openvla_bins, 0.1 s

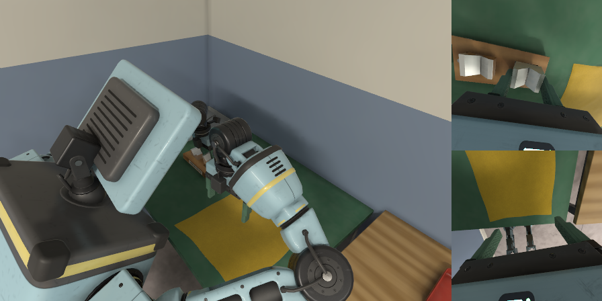R 5 139 709, -2 81 59, 73 42 -54, 110. L -64 30 1110, 18 80 57, 61 37 -70, 55. Base. Camera 749, 2 -81 -59

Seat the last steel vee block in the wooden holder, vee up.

128 128 128 128 128 128 255 128 132 129 128 129 127 104 128 128 128
